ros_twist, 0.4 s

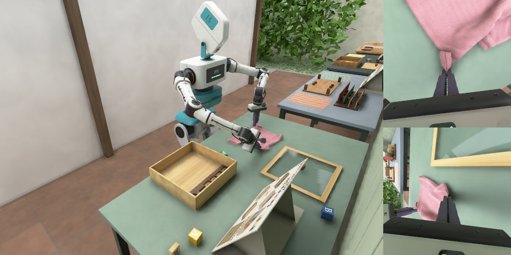R 577 -127 29, 3 72 -69, 1 -69 -72, 2. L 403 156 12, 0 0 -100, -48 -88 0, 4. Base. Camera 1051 -1226 801, -60 64 -48, 74 67 -3

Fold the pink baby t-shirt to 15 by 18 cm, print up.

right_twist: {linear: {x: 0.000, y: 0.000, z: 0.000}, angular: {x: 0.00, y: 0.00, z: 0.00}}
right_gripper: {position: 0.000}
left_twist: {linear: {x: -0.009, y: 0.006, z: 0.019}, angular: {x: 0.00, y: 0.00, z: 0.07}}
left_gripper: {position: 0.000}
cmd_vel: {linear: {x: 0.000, y: 0.000}, angular: {z: 0.000}}
